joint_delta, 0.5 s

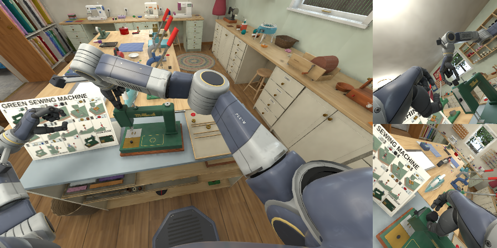R joints -21 98 -83 45 61 -78 53, 574 198 273, 0 -1 -100, 97 23 0, 35, tips 15 21 124, 23 71 126, 6 72 126, -10 40 66, -21 39 60. L joints 63 48 -30 59 126 -93 -76, 515 365 273, 46 -79 -41, -23 34 -91, 12, tips 17 -28 106, 17 -66 108, 6 -43 74, -10 -40 66, -21 -39 59. Torso joints 645. Base. Head -11 50. Camera 110 -12 622, 63 -13 -76, -20 -98 0

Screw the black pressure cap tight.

R559469553535567580266499t500499500i500500500m500501500r500500500l501500500 L500496499494498496491500t500500500i500500500m500499499r500500500l500500499 T506 B500500500
